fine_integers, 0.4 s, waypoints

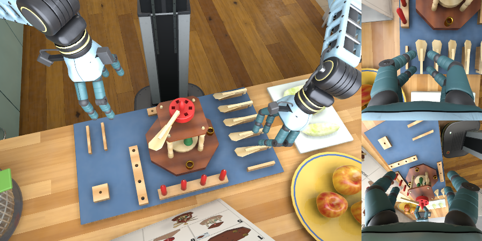R 509 -138 243, 3 17 -98, -99 14 0, 99, tips 19 -58 131, 19 58 131, -19 58 131, -19 -58 131. L 574 234 104, 8 -45 -89, -98 -17 0, 20, tips 19 18 131, 19 -18 131, -19 -18 131, -19 18 131. Base. Camera 886 -4 738, -51 4 -86, 8 100 0
50873,-13821,24303,-19640,22681,1711,9908,1893,-5773,13072,1857,5755,13117,-1857,5792,13117,-1857,-5809,13120,57393,23390,10445,21416,-17952,5154,1971,1859,1796,13077,1857,-1795,13091,-1857,-1836,13085,-1857,1827,13100,0,0,0

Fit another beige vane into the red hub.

50872,-13817,24303,-19644,22683,1725,9887,1890,-5783,13071,1857,5700,13116,-1857,5746,13118,-1857,-5758,13122,57473,23335,5963,21436,-17977,5159,1961,1859,1799,13074,1857,-1801,13086,-1857,-1839,13073,-1857,1819,13093,0,0,0
